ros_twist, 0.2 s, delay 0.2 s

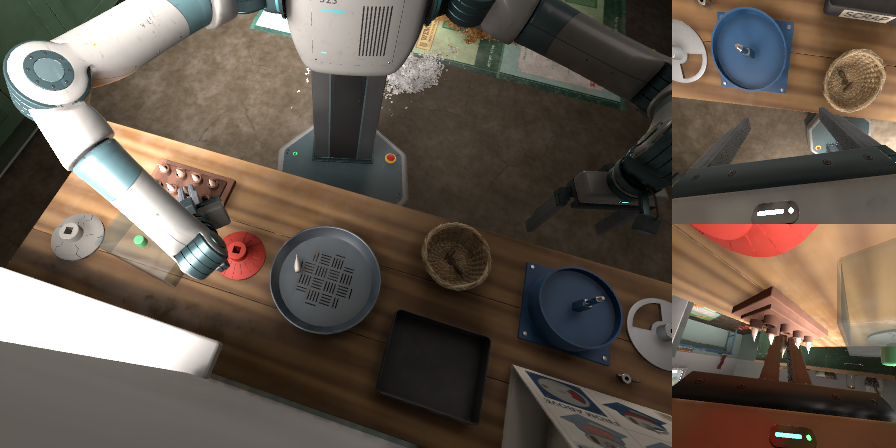R 439 -358 66, -74 -41 -54, 49 -87 0, 11. L 521 433 158, 0 0 -100, 0 -100 0, 128. Base. Camera 847 -25 851, -40 1 -91, -4 100 2

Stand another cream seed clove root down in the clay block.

right_twist: {linear: {x: 0.000, y: -0.002, z: -0.006}, angular: {x: 0.00, y: 0.00, z: 0.00}}
right_gripper: {position: 0.008}
left_twist: {linear: {x: 0.000, y: 0.000, z: 0.000}, angular: {x: 0.00, y: 0.00, z: 0.00}}
left_gripper: {position: 0.128}
cmd_vel: {linear: {x: 0.000, y: 0.000}, angular: {z: 0.00}}
